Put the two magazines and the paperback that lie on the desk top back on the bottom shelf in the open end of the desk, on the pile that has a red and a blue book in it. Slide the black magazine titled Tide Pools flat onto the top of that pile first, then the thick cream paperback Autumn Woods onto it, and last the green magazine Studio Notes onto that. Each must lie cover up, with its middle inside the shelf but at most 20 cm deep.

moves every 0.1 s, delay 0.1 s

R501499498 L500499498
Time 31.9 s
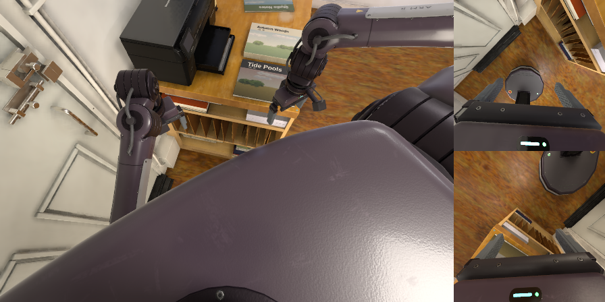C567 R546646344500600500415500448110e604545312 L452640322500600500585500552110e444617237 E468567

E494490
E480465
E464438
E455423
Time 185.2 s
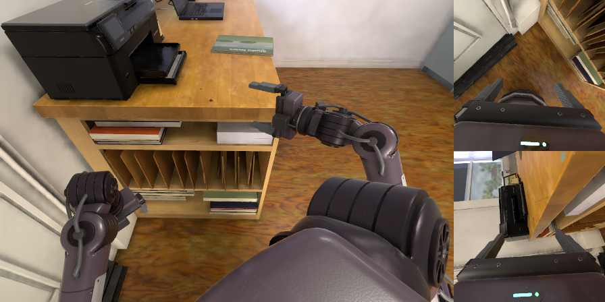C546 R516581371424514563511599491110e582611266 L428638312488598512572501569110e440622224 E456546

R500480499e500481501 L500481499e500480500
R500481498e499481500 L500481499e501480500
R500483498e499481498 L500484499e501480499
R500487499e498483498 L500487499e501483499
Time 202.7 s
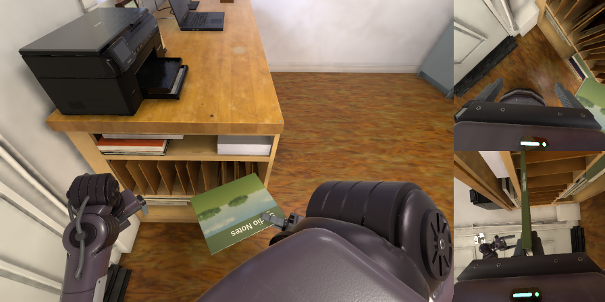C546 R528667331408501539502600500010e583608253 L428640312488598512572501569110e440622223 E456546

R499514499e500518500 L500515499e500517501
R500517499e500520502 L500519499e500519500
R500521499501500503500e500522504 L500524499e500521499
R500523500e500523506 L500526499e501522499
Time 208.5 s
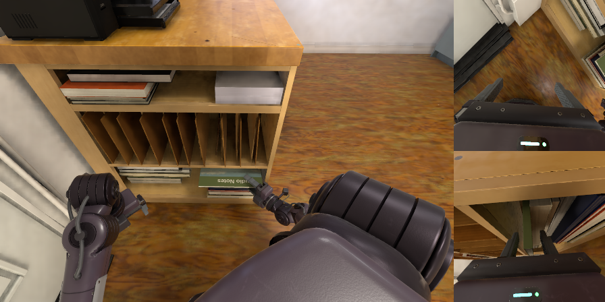C546 R519685383434500575501600500044e558624281 L428639312488598512572501569110e440622223 E456546

R502500475
R503500464
R503500460
R497499470500502500464e494500472
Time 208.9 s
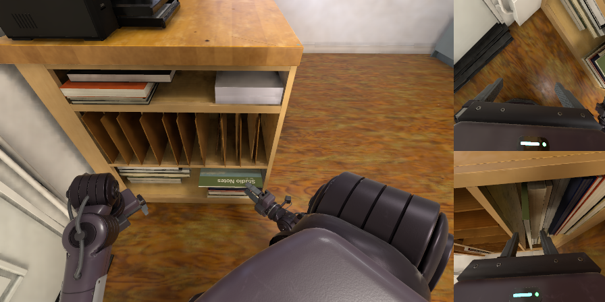C546 R520686370434501575501600500044e560624268 L428639312488598512572501569110e440622223 E456546

R487498488501505500500e482503481
R480497499501506501500
R479498502500507501500
R479498503500508500500
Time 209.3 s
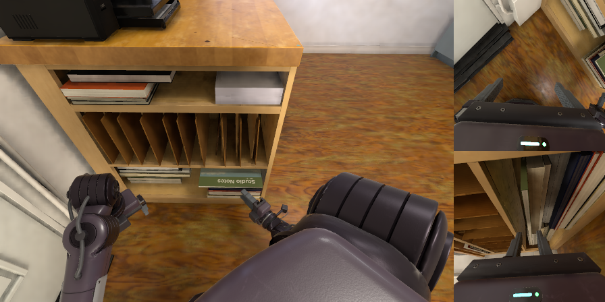C546 R513686367441500581500600500016e551626260 L428640312488598512572501569110e440622223 E456546

R480497502500508500500
R480497502500507500500
R479498502500507500500
R484498502500506500500
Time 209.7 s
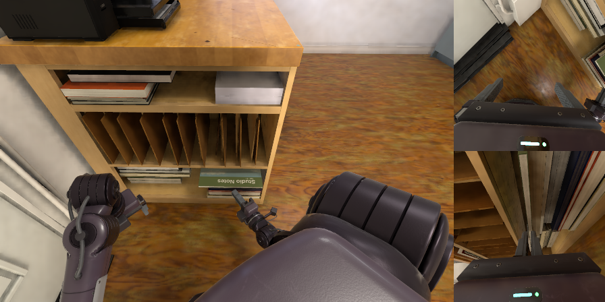C546 R504685369450500587501600500006e540627256 L428640312488598512572501569110e440622223 E456546

R492498500
hold
hold
R500499500500500500494
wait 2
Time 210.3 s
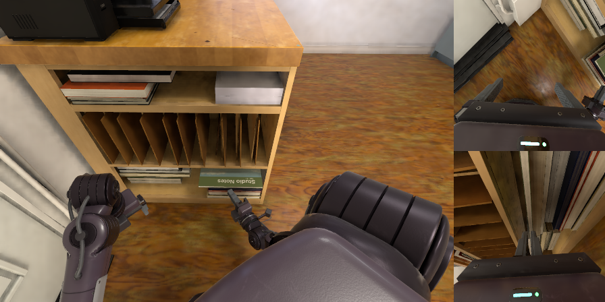C546 R502685369453501588501600500006e538627255 L428640312488598512572501569110e440622223 E456546

hold
hold
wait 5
R501500500
hold
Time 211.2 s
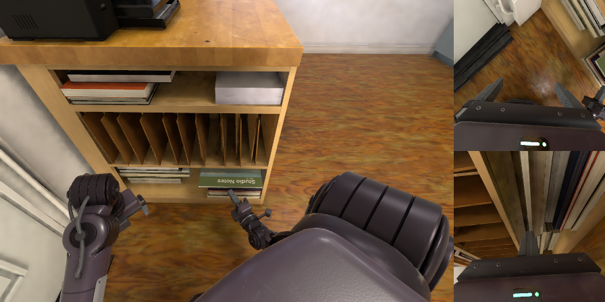C546 R502685369453501588501600500000e538627255 L428640312488598512572501569110e440622223 E456546

R501499500
hold
hold
R500499509
R500499518
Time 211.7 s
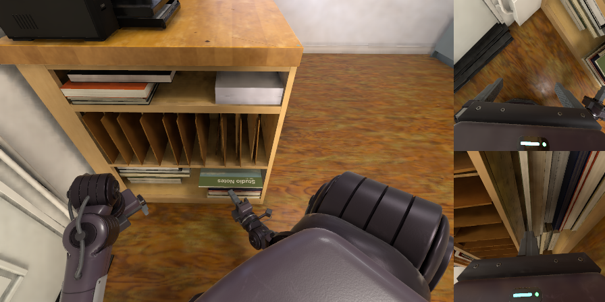C546 R502685371452501588501600500000e538627257 L428640312488598512572501569110e440622223 E456546

R500499522
R501499521
R500499521
R500499520
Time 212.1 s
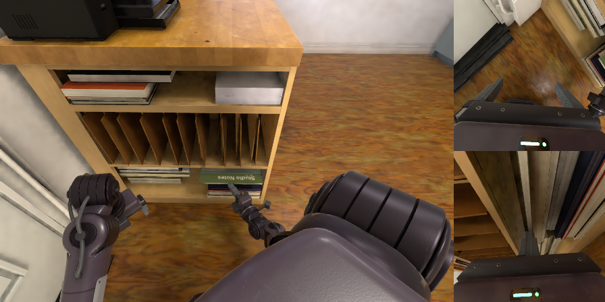C546 R502685381452501588501600500000e539628265 L428640312488598512572501569110e440622223 E456546

R500498517
R500498513
R500499507
R501498500
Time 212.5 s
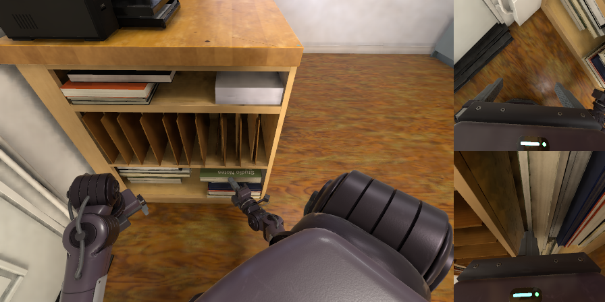C546 R502685386452501588501600500000e539628270 L428640312488598512572501569110e440622223 E456546

R503490484
R505483469501500500540e497497461
R509478464501499500540e499494457
R512475468500497500540
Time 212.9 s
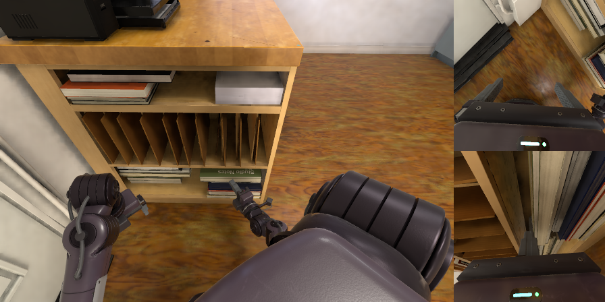C546 R505679375452500588501600500000e538627256 L428640312488598512572501569110e440622223 E456546

R516473472500495500540e519489468
R519472476501493500540e527489474
R521470478501492501540e526488479
R520471481500493501539
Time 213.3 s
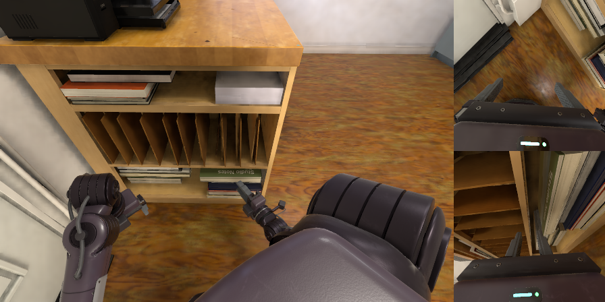C546 R513667364444501583501600500045e547622243 L428640312488598512572501569110e440622223 E456546

R512482488500495500500
R504494496501498500500
hold
hold
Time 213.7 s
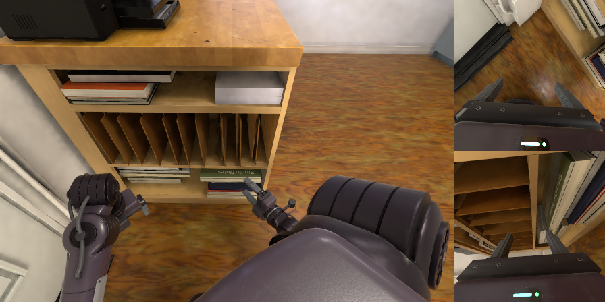C546 R516663361441501581501600500070e551620241 L428640312488598512572501569110e440622223 E456546

hold
hold
hold
hold
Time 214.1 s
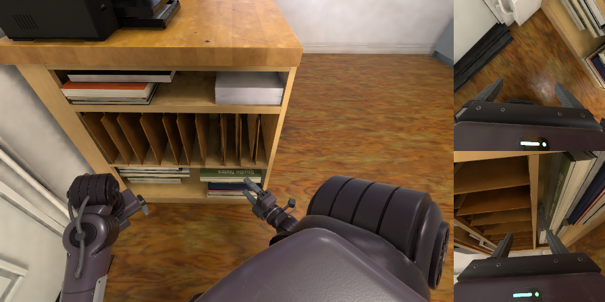C546 R516663361441500581501600500070e551620241 L428640312488598512572501569110e440622223 E456546

hold
hold
hold
hold
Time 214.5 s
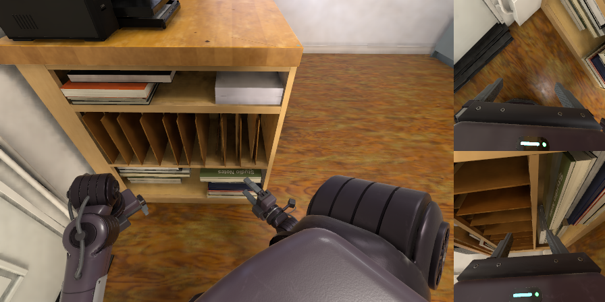C546 R516663361441500581501600500070e551620241 L428640312488598512572501569110e440622223 E456546

done
